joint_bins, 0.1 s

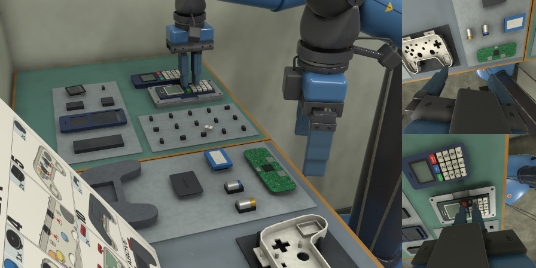R joints 16 -7 111 0 -103 96, 376 -301 37, 0 0 -100, -93 38 0, 16. L joints -14 13 100 0 -113 -31, 494 116 110, 0 0 -100, -71 -71 0, 94. Torso joints 777. Camera 959 420 448, -56 -65 -51, -76 65 1

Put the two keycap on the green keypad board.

129 129 127 128 128 127 44 128 128 128 128 128 128 255 128
